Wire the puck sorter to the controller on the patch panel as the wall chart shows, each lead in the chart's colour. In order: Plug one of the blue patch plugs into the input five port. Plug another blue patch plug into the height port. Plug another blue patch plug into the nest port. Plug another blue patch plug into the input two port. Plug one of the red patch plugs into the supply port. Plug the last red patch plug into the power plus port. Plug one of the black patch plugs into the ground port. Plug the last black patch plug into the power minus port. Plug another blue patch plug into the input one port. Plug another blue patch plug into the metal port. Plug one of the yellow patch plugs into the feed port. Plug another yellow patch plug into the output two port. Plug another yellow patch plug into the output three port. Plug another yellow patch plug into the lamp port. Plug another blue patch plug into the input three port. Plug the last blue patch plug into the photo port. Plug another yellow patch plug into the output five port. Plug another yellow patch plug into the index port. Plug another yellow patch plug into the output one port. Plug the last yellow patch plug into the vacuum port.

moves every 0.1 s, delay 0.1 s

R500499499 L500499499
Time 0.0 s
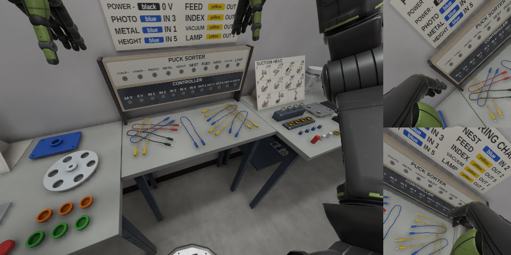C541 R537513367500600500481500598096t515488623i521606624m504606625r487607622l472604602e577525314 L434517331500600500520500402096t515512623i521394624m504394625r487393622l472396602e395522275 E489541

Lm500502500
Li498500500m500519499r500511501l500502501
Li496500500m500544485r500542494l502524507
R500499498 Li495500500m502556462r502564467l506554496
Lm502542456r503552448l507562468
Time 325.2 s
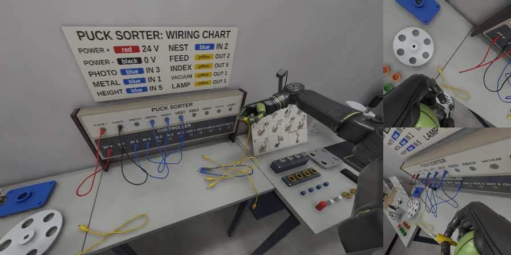C536 R548562356432522430442542570001t518533607i519553609m506545562r490542556l478542551e612553299 L404571285584549522553418478014t517474606i517432608m507456574r490460566l479461559e369555197 E483536

R500445497489521506500
R500446496490521507500t501516490i505481486r500501500
R501446497491521508500t501518489i505480484
R501446497493521509500
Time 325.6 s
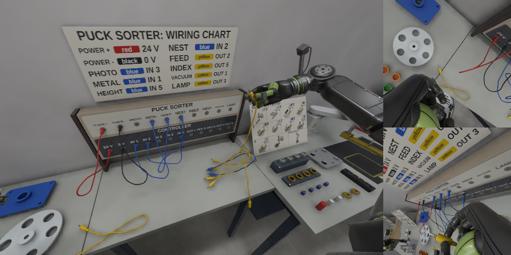C536 R548541356414508450459548578001t518533607i519553609m506545562r490542556l478542551e619552290 L404571285584549522553418478014t517474606i517432608m507456574r490460566l479461559e369555197 E483536

R500446498494520510500
R499446499495520510500
R499446499496519510500
R499448499497518510500e502493493
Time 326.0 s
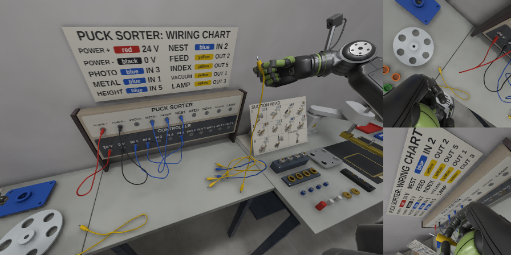C536 R547518357403492478477550583001t518533607i519553609m506545562r490543556l478542551e621551285 L404571285584549522553418478014t517474606i517432608m507456574r490460566l479461559e369555197 E483536

R499457499498516508500t501515491i505481486
R499469498500511506500t500511494i503485490r500501499
R499482498500506504500t500508495i503487491
R500492499t500510494i503485490
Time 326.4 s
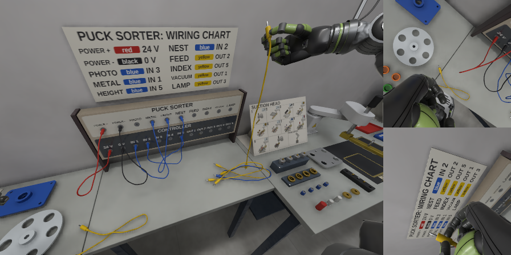C536 R547501358402481497488549586001t518533607i519553610m506545562r490543556l478542551e621549285 L404571285584549522553418478014t517474606i517432608m507456574r490460566l479461559e369555197 E483536

Rt500512492i503484488
Rt500514492i504482487
Rt501516490i504481485
Rt501517489i504480484
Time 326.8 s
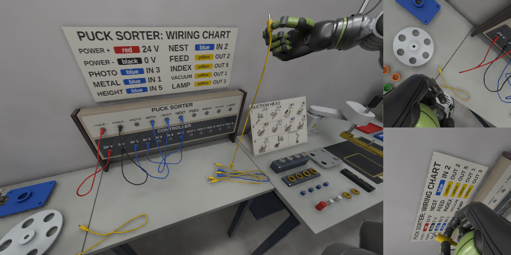C536 R547500358402480498489550586001t517533607i519553610m506545562r490544556l478542551e621548285 L404571285584549522553418478014t517474606i517432608m507456574r490460566l479461559e369555197 E483536

hold
R500499498
hold
R500499498
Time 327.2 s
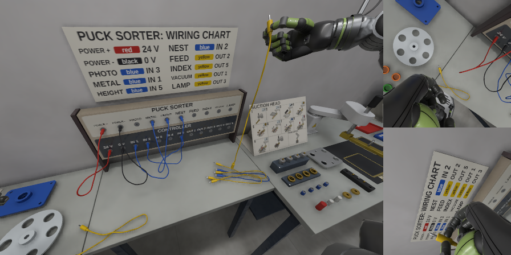C536 R547500358402480498489550586000t517534607i519553609m506545562r490544556l478542551e621548285 L404571285584549522553418478014t517474606i517432608m507456574r490460566l479461559e369555197 E483536

hold
hold
hold
hold
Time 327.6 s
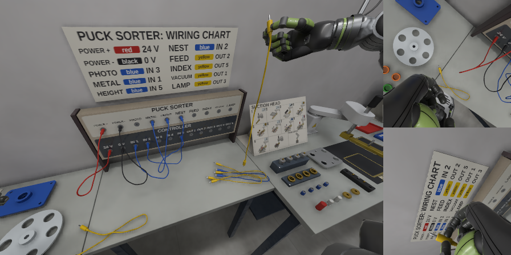C536 R547500358402480498489550586000t517534607i519553609m506545562r490544556l478542551e621549284 L404571285584549522553418478014t517474606i517432608m507456574r490460566l479461559e369555197 E483536

hold
hold
hold
hold
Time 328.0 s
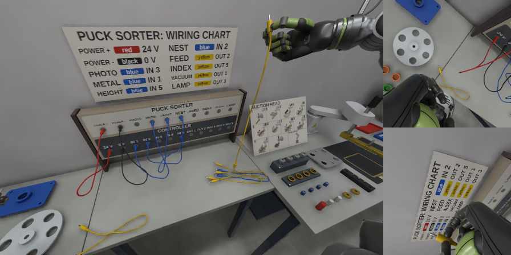C536 R547500358402480498489550586000t517534607i519553610m506545562r490544556l478542551e621549284 L404571285584549522553418478014t517474606i517432608m507456574r490460566l479461559e369555197 E483536

hold
hold
hold
hold
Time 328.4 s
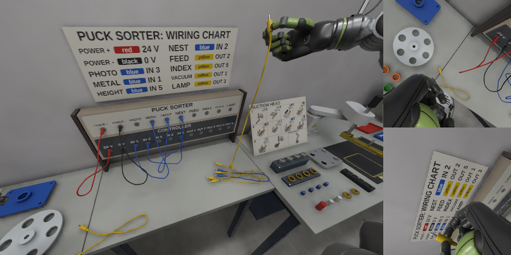C536 R547500358402480498489550586000t517534607i519553610m506545562r490544556l478542551e621549284 L404571285584549522553418478014t517474606i517432608m507456574r490460566l479461559e369555197 E483536

hold
hold
hold
hold
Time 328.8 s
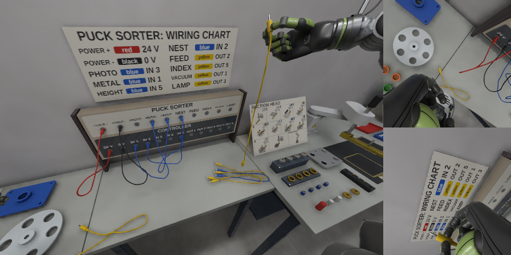C536 R547501358402480498489550586001t517534607i519554610m506545562r490544556l478542551e621549284 L404571285584549522553418478014t517474606i517432608m507456574r490460566l479461559e369555197 E483536

hold
hold
hold
hold
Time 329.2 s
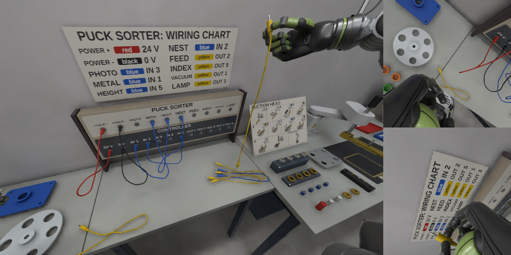C536 R547501358402480498489550586001t517534607i519554610m506545562r490544556l478542551e621549284 L404571285584549522553418478014t517474606i517432608m507456574r490460566l479461559e369555197 E483536

hold
hold
Rt501516490i505479483
hold
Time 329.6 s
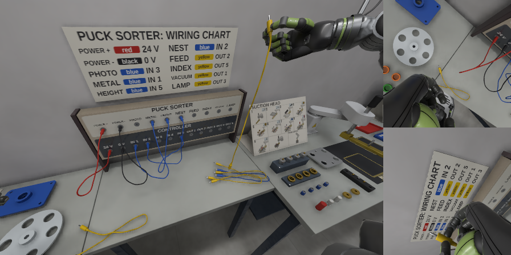C536 R547501358402480498489550586001t517534607i519554610m506545562r490544556l478542551e621549284 L404571285584549522553418478014t517474606i517432608m507456574r490460566l479461559e369555197 E483536

hold
hold
hold
hold
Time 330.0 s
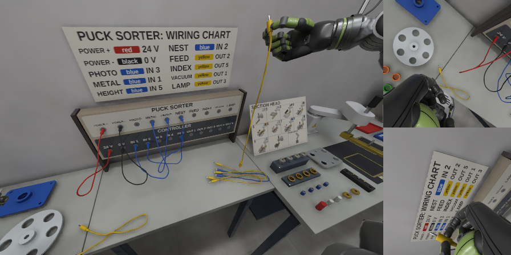C536 R547501358402480498489550586001t517534607i519553610m506545562r490544556l478542551e621549284 L404571285584549522553418478014t517474606i517432608m507456574r490460566l479461559e369555197 E483536

hold
hold
hold
hold
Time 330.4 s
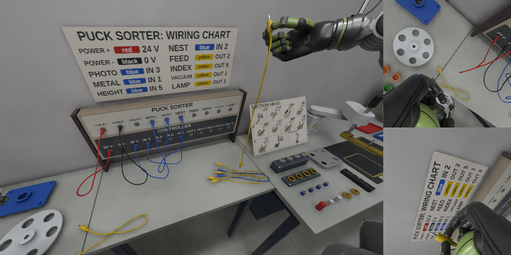C536 R547501358402480498489550586001t517534607i519553610m506545562r490544556l478542551e621549284 L404571285584549522553418478014t517474606i517432608m507456574r490460566l479461559e369555197 E483536

hold
hold
hold
hold
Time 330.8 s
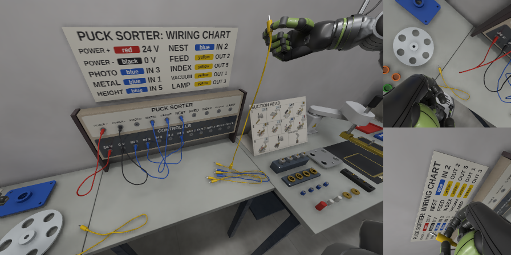C536 R547501358402480498489550586001t517534607i519553610m506545562r490544556l478542551e621549284 L404571285584549522553418478014t517474606i517432608m507456574r490460566l479461559e369555197 E483536

hold
hold
hold
hold
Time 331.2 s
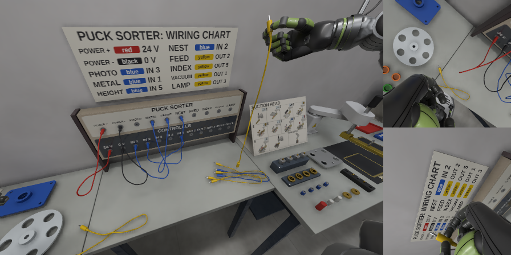C536 R547501358402480498489550586001t517534607i519553610m506545562r490544556l478542551e621549284 L404571285584549522553418478014t517474606i517432608m507456574r490460566l479461559e369555197 E483536

hold
hold
hold
hold
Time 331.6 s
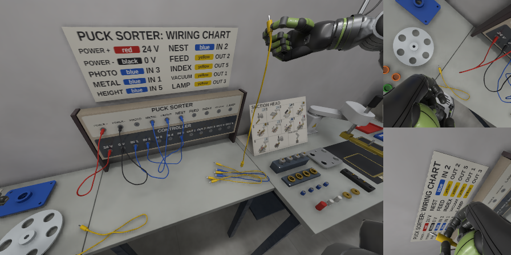C536 R547501358402480498489550586001t517534607i519553610m506545562r490544556l478542551e621549284 L404571285584549522553418478014t517474606i517432608m507456574r490460566l479461559e369555197 E483536

hold
hold
hold
hold
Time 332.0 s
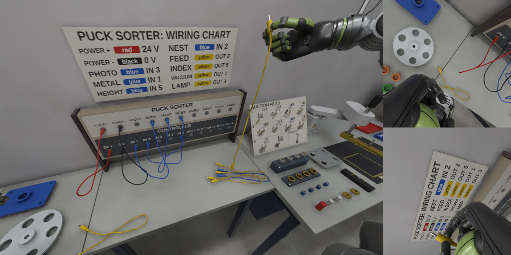C536 R547501358402480498489550586001t517534607i519553610m506545562r490544556l478542551e621549284 L404571285584549522553418478014t517474606i517432608m507456574r490460566l479461559e369555197 E483536

hold
hold
hold
hold
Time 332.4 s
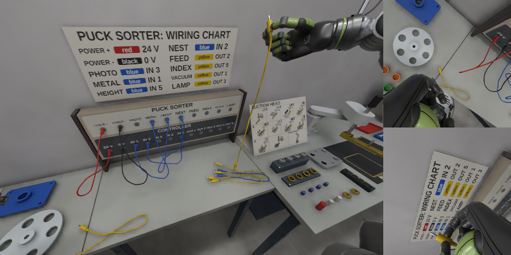C536 R547501358402480498489550586001t517534607i519553610m506545562r490544556l478542551e621549284 L404571285584549522553418478014t517474606i517432608m507456574r490460566l479461559e369555197 E483536

hold
Rt501516491i505479482
hold
hold
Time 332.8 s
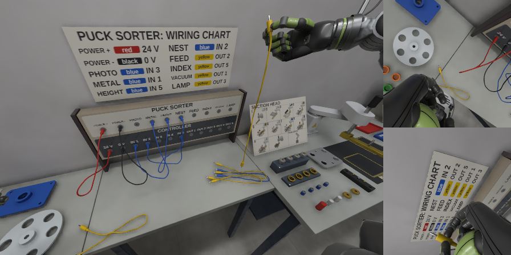C536 R547501358402480498489550586001t517533607i519553610m506545562r490544556l478542551e621549284 L404571285584549522553418478014t517474606i517432608m507456574r490460566l479461559e369555197 E483536

hold
hold
hold
hold
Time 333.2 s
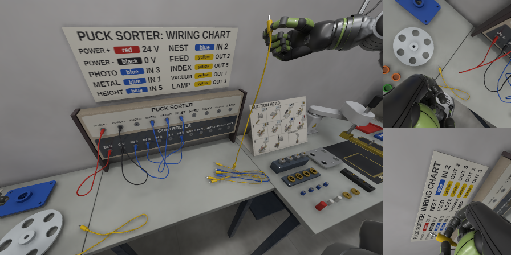C536 R547501358402480498489550586001t517533607i519553610m506545562r490544556l478542551e621549284 L404571285584549522553418478014t517474606i517432608m507456574r490460566l479461559e369555197 E483536

hold
hold
hold
hold
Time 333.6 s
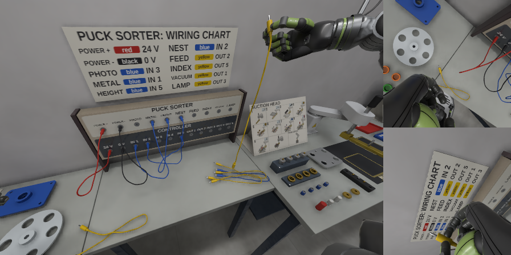C536 R547501358402480498489550586001t517533607i519553610m506545562r490544556l478542551e621549284 L404571285584549522553418478014t517474606i517432608m507456574r490460566l479461559e369555197 E483536

hold
hold
hold
hold
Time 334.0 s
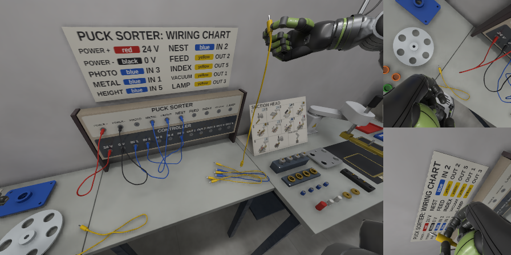C536 R547501358402480498489550586001t517533607i519553610m506545562r490544556l478542551e621549284 L404571285584549522553418478014t517474606i517432608m507456574r490460566l479461559e369555197 E483536

hold
hold
hold
hold
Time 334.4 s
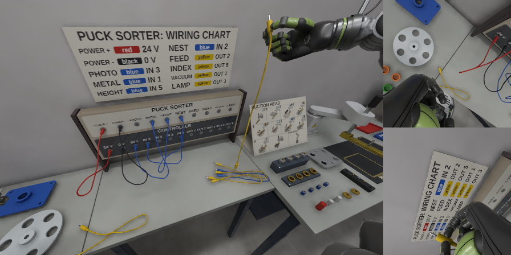C536 R547501358402480498489550586001t517533607i519553610m506545562r490544556l478542551e621549284 L404571285584549522553418478014t517474606i517432608m507456574r490460566l479461559e369555197 E483536

hold
hold
hold
hold
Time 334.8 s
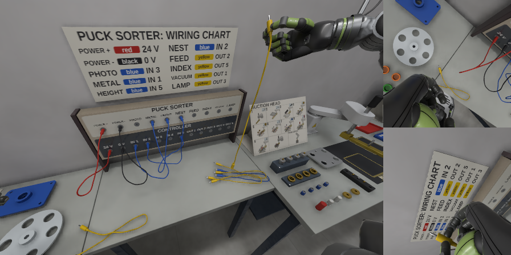C536 R547501358402480498489550586001t517533607i519553610m506545562r490544556l478542551e621549284 L404571285584549522553418478014t517474606i517432608m507456574r490460566l479461559e369555197 E483536

hold
hold
hold
hold
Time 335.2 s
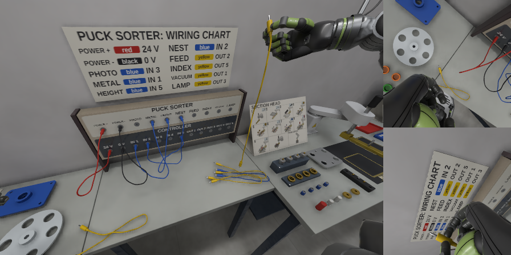C536 R547501358402480498489550586001t517533607i519553610m506545562r490544556l478542551e621549284 L404571285584549522553418478014t517474606i517432608m507456574r490460566l479461559e369555197 E483536

hold
hold
hold
hold
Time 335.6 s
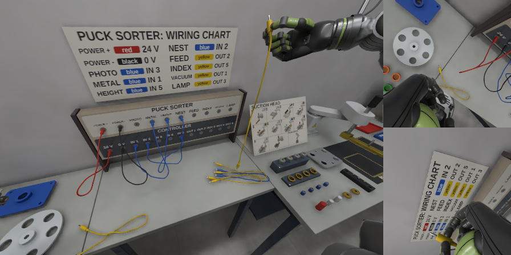C536 R547501358402480498489550586001t517533607i519553610m506545562r490544556l478542551e621549284 L404571285584549522553418478014t517474606i517432608m507456574r490460566l479461559e369555197 E483536

hold
hold
hold
hold
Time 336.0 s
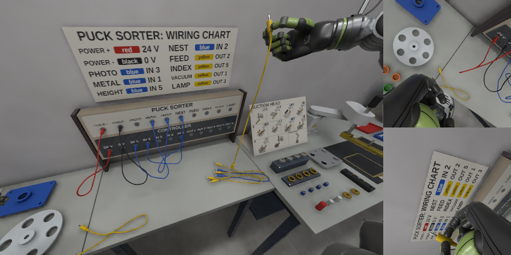C536 R547501358402480498489550586001t517533607i519553610m506545562r490544556l478542551e621549284 L404571285584549522553418478014t517474606i517432608m507456574r490460566l479461559e369555197 E483536

hold
Ri505479481
hold
hold
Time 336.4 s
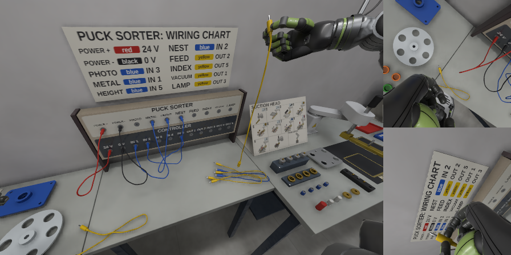C536 R547501358402480498489550586001t517533607i519553610m506545562r490544556l478542551e621549284 L404571285584549522553418478014t517474606i517432608m507456574r490460566l479461559e369555197 E483536

hold
hold
hold
hold
